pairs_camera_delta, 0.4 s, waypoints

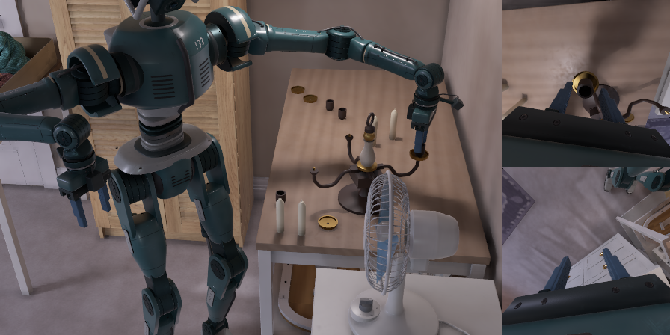R -355 104 1442, 10 86 49, 58 -45 68, 60. L 484 -69 1823, 3 84 54, -43 50 -75, 50. Base. Camera 1940, -3 -84 -54

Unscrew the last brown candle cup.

R: position x=+0 y=+0 z=-1 rotation rx=+0.4 ry=-0.1 rz=+0.2 | L: position x=+0 y=+14 z=+9 | base forward=+0 left=+0 turn_left=+0.0
